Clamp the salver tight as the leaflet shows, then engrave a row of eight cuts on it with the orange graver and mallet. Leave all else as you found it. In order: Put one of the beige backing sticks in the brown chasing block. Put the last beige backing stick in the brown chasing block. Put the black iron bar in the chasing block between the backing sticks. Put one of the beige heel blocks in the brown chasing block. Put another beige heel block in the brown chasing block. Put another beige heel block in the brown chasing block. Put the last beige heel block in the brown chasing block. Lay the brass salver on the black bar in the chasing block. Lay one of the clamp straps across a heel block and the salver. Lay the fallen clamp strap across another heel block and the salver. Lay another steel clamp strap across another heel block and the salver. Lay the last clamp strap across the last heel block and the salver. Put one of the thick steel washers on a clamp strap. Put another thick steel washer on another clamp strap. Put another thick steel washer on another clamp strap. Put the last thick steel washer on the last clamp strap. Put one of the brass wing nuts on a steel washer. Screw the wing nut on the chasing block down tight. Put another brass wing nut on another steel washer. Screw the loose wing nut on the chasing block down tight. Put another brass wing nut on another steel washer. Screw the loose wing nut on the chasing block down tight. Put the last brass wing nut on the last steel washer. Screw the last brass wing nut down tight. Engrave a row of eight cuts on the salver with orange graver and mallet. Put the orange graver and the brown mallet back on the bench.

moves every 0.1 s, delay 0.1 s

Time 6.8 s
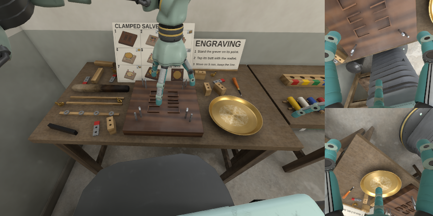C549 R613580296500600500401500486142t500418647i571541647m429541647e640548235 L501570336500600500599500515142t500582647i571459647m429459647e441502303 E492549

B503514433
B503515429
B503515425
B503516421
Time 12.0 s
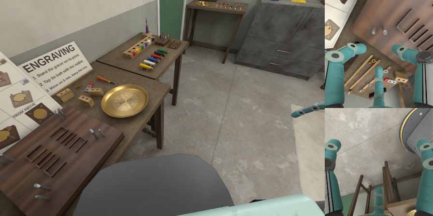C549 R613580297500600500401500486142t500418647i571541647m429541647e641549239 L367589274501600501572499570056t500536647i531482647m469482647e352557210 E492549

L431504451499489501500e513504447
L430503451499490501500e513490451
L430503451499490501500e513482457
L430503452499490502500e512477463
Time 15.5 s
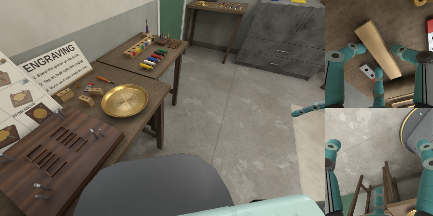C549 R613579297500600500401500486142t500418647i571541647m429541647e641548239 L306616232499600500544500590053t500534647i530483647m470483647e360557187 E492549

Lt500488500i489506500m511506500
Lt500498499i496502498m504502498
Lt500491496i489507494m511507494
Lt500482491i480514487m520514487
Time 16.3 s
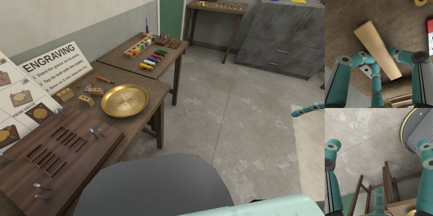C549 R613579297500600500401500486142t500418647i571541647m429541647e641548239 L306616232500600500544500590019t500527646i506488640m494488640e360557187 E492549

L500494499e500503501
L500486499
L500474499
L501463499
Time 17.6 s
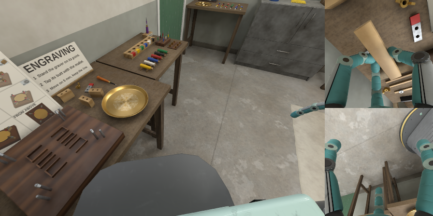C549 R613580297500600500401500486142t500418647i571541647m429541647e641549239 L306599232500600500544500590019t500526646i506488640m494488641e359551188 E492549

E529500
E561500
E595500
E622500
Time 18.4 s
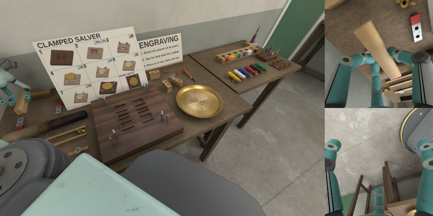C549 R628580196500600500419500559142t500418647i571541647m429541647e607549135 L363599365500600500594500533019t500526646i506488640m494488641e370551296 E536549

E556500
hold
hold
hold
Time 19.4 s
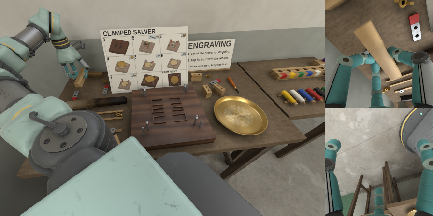C549 R619580171500600500432500574142t500418647i571541647m429541647e587548115 L394596388500600500599500510019t500526646i506488640m494488641e386549319 E547549

L537445489500522499500
L551447485500527499500e505472504
L562458482500529499500e506472504
L571475479499529498500e507484507
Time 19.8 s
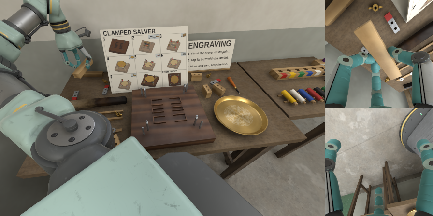C549 R619580171500600500432500574142t500418647i571541647m429541647e587548115 L408579384501600501598499482019t500526646i506488640m494488641e387541320 E547549

L575488477499528498500
L578496477499527498500
L578498477499527498500
L579499477499527498500
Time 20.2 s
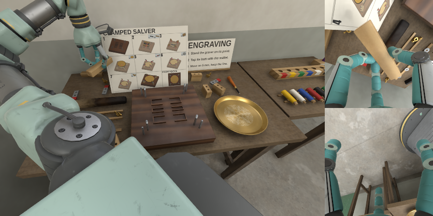C549 R619579171500600500432500574142t500418647i571541647m429541647e587548115 L434576377502600500588498452019t500526646i506488640m494488641e391540326 E547549

L579499476499527498500
L578499476499527498500
L578499477499526498500
L578500477499526498500
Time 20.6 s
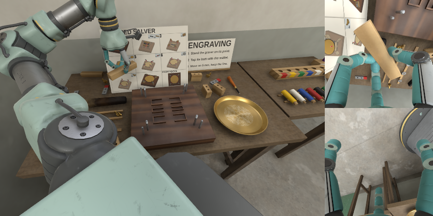C549 R619579171500600500432500574142t500418647i571541647m429541647e587548115 L460576370503600498569496428019t500526646i506488640m494488641e402545339 E547549

L578503477499527498500
L575512478499528499500
L570525480499529499500
L559542482499529499500e540511519
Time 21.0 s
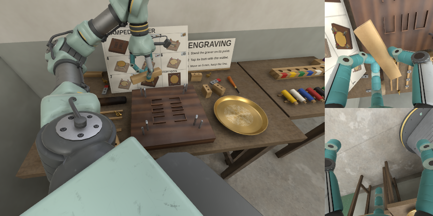C549 R618579171500600500432500574142t500418647i571541647m429541647e586548115 L485580363503600496543495410019t500526646i506488640m494488640e423555354 E547549

L548554485499527499500e525508511
L534552489499521498500
L523544492498515498500
L511527495
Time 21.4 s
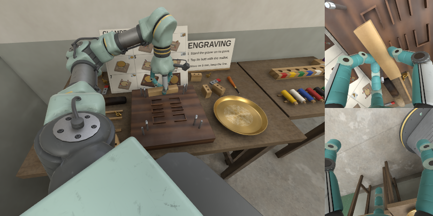C549 R618580171500600500432500574142t500418647i571541647m429541647e586548115 L499597359502600494517494402019t500526646i506488640m494488641e430558357 E547549

L504513498
L500504499
hold
hold
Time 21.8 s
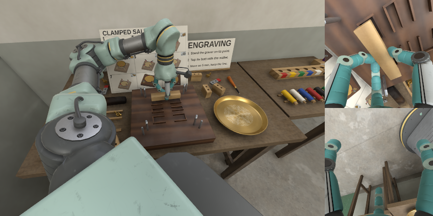C549 R618580171500600500432500574142t500418647i571541647m429541647e586548115 L500601358502600493514493401019t500526646i506488640m494488641e431560357 E547549

Lm510515490
hold
hold
L499499500
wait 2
L498503501495500496500
L497506503489500492500
L496509504488500491500
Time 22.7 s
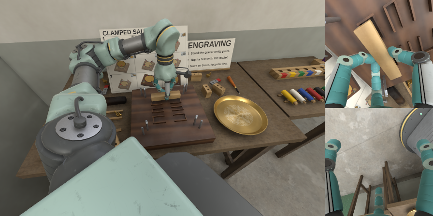C549 R618580171500600500432500574142t500418647i571541647m429541647e586548115 L500601359504599491514490402019t500526646i506488640m494488640e429561356 E547549

L496509503490500492500
L494506501494499495500
L492503499497500498500
L494503499498500503500
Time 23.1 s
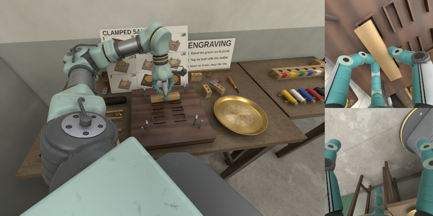C549 R618579171500600500432500574142t500418647i571541647m429541647e586548115 L499604359512597480513478403019t500527646i506488640m495488640e425562354 E547549

L497504499499501506500
L501504499499501507500
L502504499499501507500
L502504501
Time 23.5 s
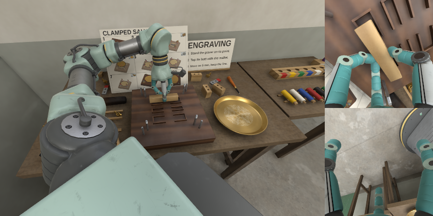C549 R618580171500600500432500574142t500418647i571541647m429541647e586548115 L498605359506597478514478404019t500527646i506489640m495489640e428562355 E547549

L502504503500500502500
L501505504
hold
L500506502503500500500
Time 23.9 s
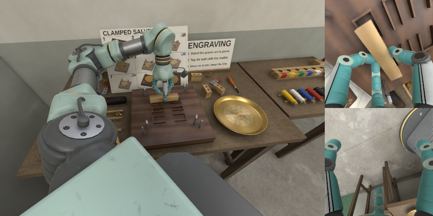C548 R618580171500600500432500574142t500418647i571541647m429541647e586548115 L498605360504597478514478404018t500527646i506489640m494489640e430562356 E547549

L500507501505500500500
L500507499509500501500
L500507498511500501500i490513492m510513492
L500506497510500502500
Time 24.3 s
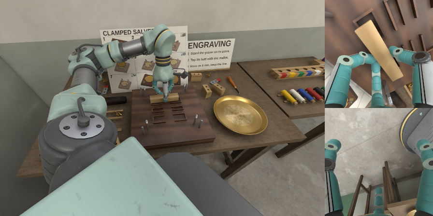C548 R619580171500600500432500574142t500418647i571541647m429541647e586548116 L498606360503599484514484402018t500528646i505490639m494490639e429562356 E547549

L500506497508500501500
L500506497
hold
hold
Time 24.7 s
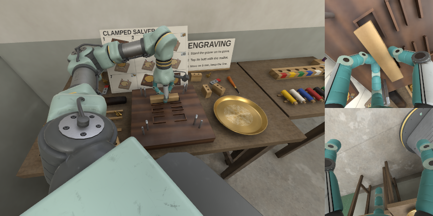C548 R619580171500600500432500574142t500418647i571541647m429541647e587548115 L499606360503600492515492401018t500527646i505489639m494489640e429562356 E547549

hold
L499499499
L499492499500501501500
L500486499
L501482498
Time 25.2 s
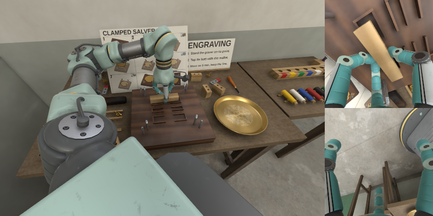C549 R618580171500600500432500574142t500418647i571541647m429541647e586548115 L498605359502600492514492401019t500527646i505489640m494489640e429561356 E547549

L500485498
hold
hold
hold
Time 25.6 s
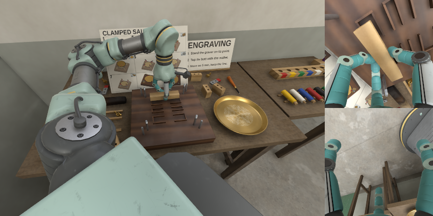C549 R618580171500600500432500574142t500418647i571541647m429541647e586548115 L499601359502600493514493401019t500527646i505489640m494489640e430560356 E547549

hold
L502505502493499496500
L504510503486498493500
L503513505485497491500
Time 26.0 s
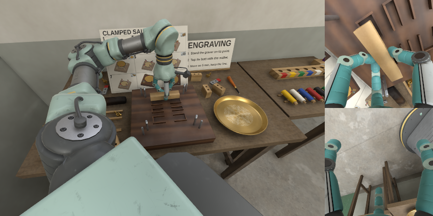C549 R618580171500600500432500574142t500418647i571541647m429541647e586548115 L500602359505599487514486402019t500527646i505489640m494489640e429561356 E547549

L500511504488498492500
L495507501
L491504499497500499500
L493503498499501503500
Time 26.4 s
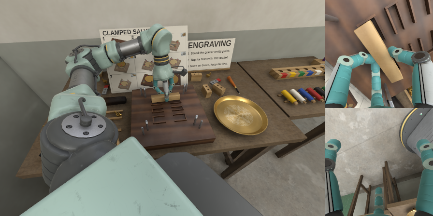C549 R618579171500600500432500574142t500418647i571541647m429541647e586548115 L499605360511596476515475404019t500527646i506489640m494489640e426562354 E547549

L496505498499501506500
L500506499499501507500
L501507499498501507500
L501507501
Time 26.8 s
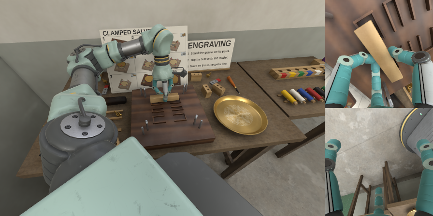C548 R618580171500600500432500574142t500418647i571541647m429541647e586548115 L499606360505597475515475404019t500527646i505489640m494489640e429562356 E547549

L501506503
L500506504500500501500
hold
L500507503503500500500
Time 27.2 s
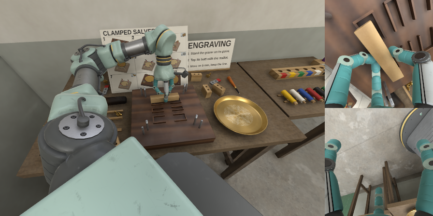C548 R618580171500600500432500574142t500418647i571541647m429541647e586548116 L499606361503597474515474405018t500528646i505490639m494490640e431563357 E547549

L500508501506500501500
L499508499509500502500
L499508498511500502500
L499507498510500502500
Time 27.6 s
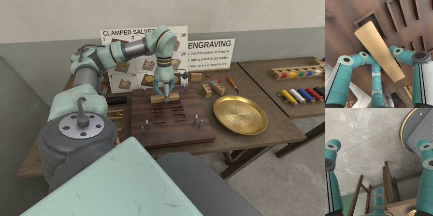C548 R619580171500600500432500574142t500418647i571541647m429541647e586548116 L499607360502598482516482403018t500528646i505490639m494490640e431563357 E547549

L499506497508500501500
hold
hold
hold
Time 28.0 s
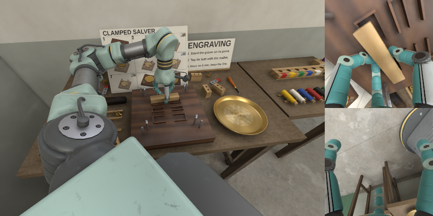C548 R618580171500600500432500574142t500418647i571541647m429541647e586548115 L499607360501599489516489402018t500528646i505489639m494490640e430562356 E547549

hold
L499499499
L499492499
L499486499500501501500
L499482499
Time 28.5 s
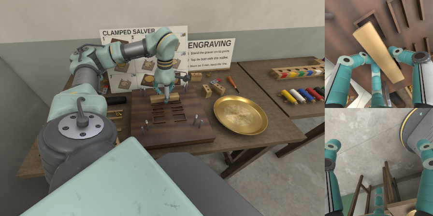C549 R618579171500600500432500574142t500418647i571541647m429541647e586548115 L499606359501599489516489402019t500527646i505489640m494489640e430561356 E547549

L499485498
hold
hold
hold
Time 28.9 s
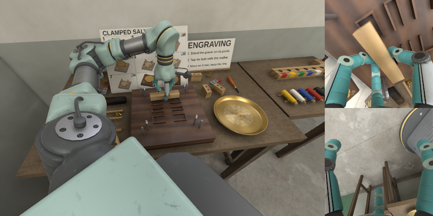C549 R618580171500600500432500574142t500418647i571541647m429541647e586548115 L499602359500599489515489402019t500527646i505489640m494489640e431560357 E547549

hold
L502503501496501494500e494508497
L504508501491501489500
L502510502489500487500
L500509503490499489500
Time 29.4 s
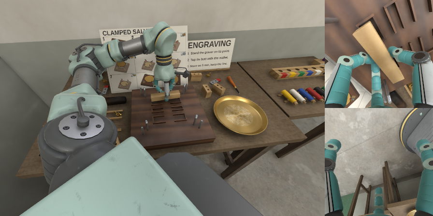C549 R618580171500600500432500574142t500418647i571541647m429541647e586548115 L500604359509598481513480403019t500527646i505489640m494489641e428563355 E547549

L499506504493499493500
L498504504
L498504503
L496503501
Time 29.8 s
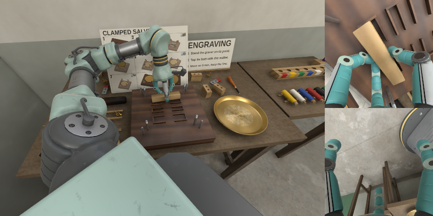C549 R618579171500600500432500574142t500418647i571541647m429541647e586548115 L500606361515596475512474404019t500527646i505489640m494489641e426564354 E547549

L494502499
L493501497
L494501497501501501500
L496503497502501503500
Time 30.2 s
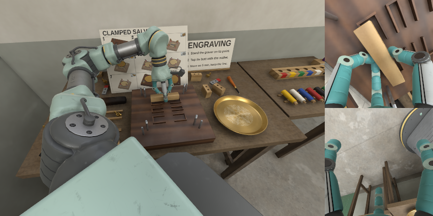C549 R618580171500600500432500574142t500418647i571541647m429541647e586548115 L499607360515596476512474404019t500527646i505489640m494489640e424563354 E547549

L499504498503501506500
L500506498505501507500
L501507498507501507500
L501507497508500507500
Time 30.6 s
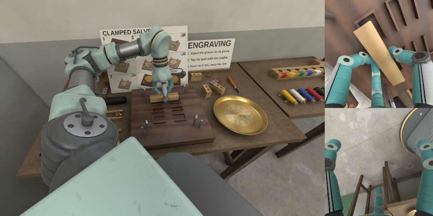C548 R618580171500600500432500574142t500418647i571541647m429541647e586548115 L499607360508598481513480403018t500527646i505489640m494490640e427563355 E547549

L501507497508500505500
L501506498506500503500
L501506498
hold
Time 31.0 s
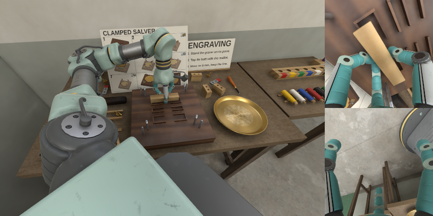C548 R618580171500600500432500574142t500418647i571541647m429541647e586548115 L499608360504599488514487402017t500527646i505490639m494490640e429563356 E547549

hold
L500499498
L500492498
L501486498501501501500
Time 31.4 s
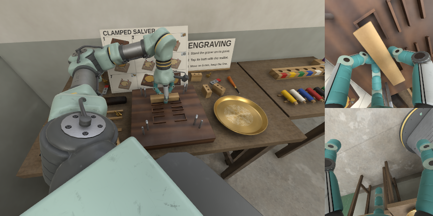C549 R618580171500600500432500574142t500418647i571541647m429541647e586548115 L499607360504599488513487402017t500527646i505490639m494490640e429563356 E547549

L501482498501501500500
L500485498
hold
hold
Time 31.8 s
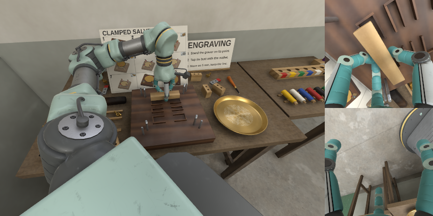C549 R618579171500600500432500574142t500418647i571541647m429541647e586548115 L499603359504599489513488402018t500527646i505490639m494490640e430561356 E547549

hold
hold
L501504501492499495500
L502508501484498490500
L501511502483497488500
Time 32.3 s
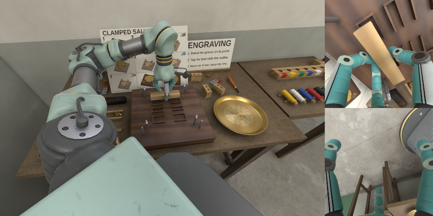C549 R618580171500600500432500574142t500418647i571541647m429541647e586548115 L500603359506599484513484402018t500527646i505490639m494490640e428562356 E547549

L499510502487497490500
L495507500493499495500
L492504499
L493503498498501503500
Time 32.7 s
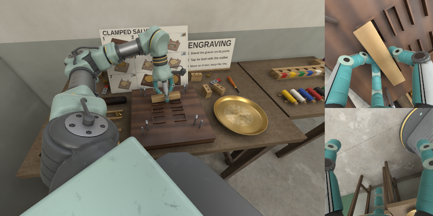C549 R618579171500600500432500574142t500418647i571541647m429541647e586548115 L500607359516594471513469406018t500527646i505490640m494490640e425564354 E547549

L496504498499501506500
L500504499499501507500
L502504499499501507500
L502504501
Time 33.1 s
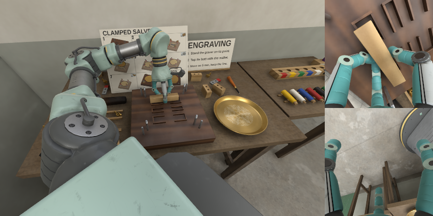C549 R618580171500600500432500574142t500418647i571541647m429541647e586548115 L499608359510595469513468406017t500527646i505490639m494490640e428564355 E547549

L501504503
L501504503500500500500
L500504504
L500505502503500500500
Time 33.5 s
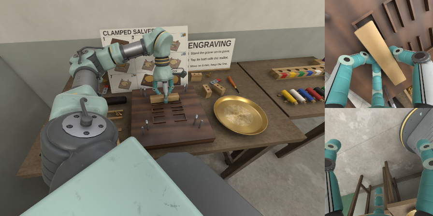C548 R618580171500600500432500574142t500418647i571541647m429541647e586548115 L499608360508595469514468406016t500528647i505491639m494491639e429564356 E547549

L500506501505500501500
L500506499509500501500
L500506498510500502500
L500506497510500501500
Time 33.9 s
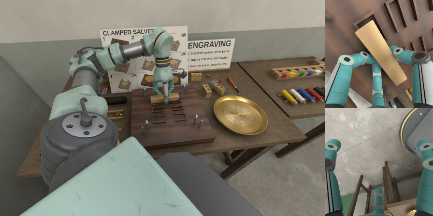C548 R618580171500600500432500574142t500418647i571541647m429541647e586548115 L499608360507596475514474405016t500529647i505492638m494492639e429564356 E547549

L500506497508500501500
hold
hold
L500506498501500501500
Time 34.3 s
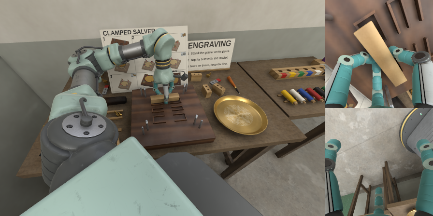C548 R619580171500600500432500574142t500418647i571541647m429541647e587548115 L499608360506598482514482403016t500528646i505491638m494491639e428564356 E547549

hold
hold
hold
L500500498503502503500
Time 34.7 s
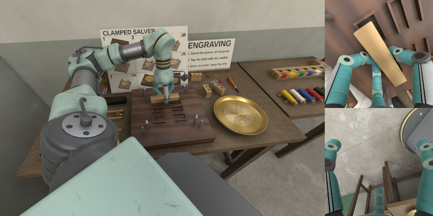C548 R618580171500600500432500574142t500418647i571541647m429541647e587548115 L499608360506598483515482403016t500528646i505491638m494491639e429564356 E547549

L501494498506504505500
L501494496510503506500
L502495496511502505500
L503497497509501503500
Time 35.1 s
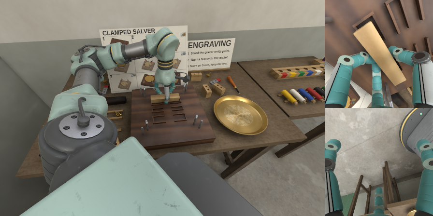C549 R618579171500600500432500574142t500418647i571541647m429541647e586548115 L500607359500600491512491401017t500528646i505491639m494491640e431562356 E547549

L505499498505500500500
L505501500502500498500
L502502500501501496500
L500502500501501495500
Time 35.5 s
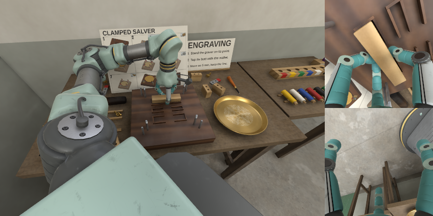C549 R618579171500600500432500574142t500418647i571541647m429541647e586548115 L501608359500600495512495401017t500528646i505491639m494491640e432563357 E547549

L499501500501501495500
L499500498
L499500497
L499500496t500475489i490513492m511513491
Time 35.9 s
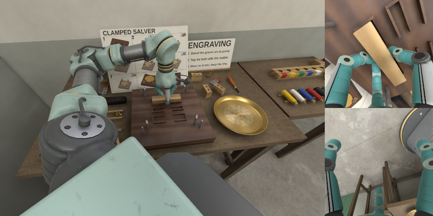C549 R618579171500600500432500574142t500418647i571541647m429541647e586548115 L501608359505600496511496401017t500527646i505490639m494490640e430563356 E547549

L499500497499500500500
L499501498495500499500
L499502500490500499500e500508499
L499503502488500498500
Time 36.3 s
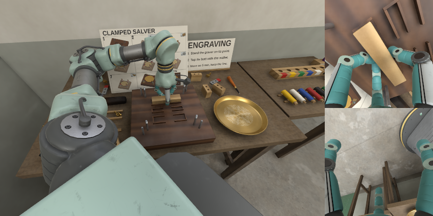C549 R618580171500600500432500574142t500418647i571541647m429541647e586548115 L501608358505599491511491401017t500528646i505490639m494490640e429564356 E547549

L499503502489500498500
L499502502493500499500
hold
hold
